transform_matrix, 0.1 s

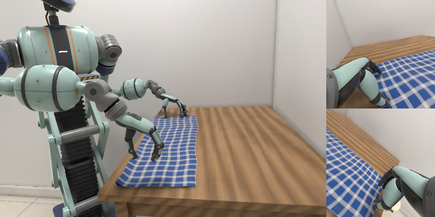R 631 68 835, 0 -1 -100, 58 81 -1, 39, tips 15 20 124, 21 74 126, 4 74 125, -12 74 121. L 199 486 771, 39 -23 -89, -64 -76 -9, 83, tips 15 -4 124, 21 -89 126, 4 -116 124, -13 -107 122. Camera 1162 -198 1117, -81 53 -25, 56 83 -8
right matrix: -0.814 0.581 0.001 0.631 0.581 0.814 -0.012 0.068 -0.008 -0.010 -1.000 0.835; gripper: 0.039; thumb: 0.015 0.020 0.124; index: 0.021 0.074 0.126; middle: 0.004 0.074 0.125; ring: -0.012 0.074 0.121
left matrix: 0.658 -0.644 0.390 0.199 -0.609 -0.760 -0.227 0.486 0.443 -0.089 -0.892 0.771; gripper: 0.083; thumb: 0.015 -0.004 0.124; index: 0.021 -0.089 0.126; middle: 0.004 -0.116 0.124; ring: -0.013 -0.107 0.122

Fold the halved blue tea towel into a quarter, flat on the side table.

right matrix: -0.814 0.581 0.001 0.631 0.581 0.814 -0.013 0.069 -0.008 -0.009 -1.000 0.835; gripper: 0.040
left matrix: 0.658 -0.644 0.390 0.199 -0.609 -0.760 -0.227 0.486 0.442 -0.089 -0.892 0.765; gripper: 0.084; index: 0.021 -0.090 0.126; ring: -0.013 -0.106 0.122
